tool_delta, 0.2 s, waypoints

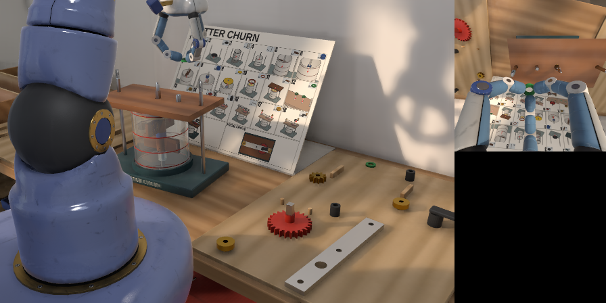R -83 222 976, 0 100 0, -51 0 86, 16, tips 0 -17 132, 13 7 133, -13 7 132. Base. Camera 475, -1 39 92, 100 1 0

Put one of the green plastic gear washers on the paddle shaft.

R520527501499500500486t500504498i497498498m504498498
